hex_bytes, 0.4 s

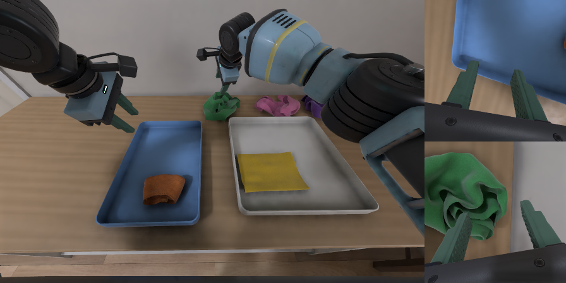R 34 266 540, -14 85 51, -22 -53 82, 60. L -207 231 277, 10 94 34, 1 34 -94, 40. Base. Head 0 49. Camera 1152, 0 75 66, 100 0 0

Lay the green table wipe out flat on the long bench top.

72E7D57F27F283FADB7F8800800800800800800A22800800800800800
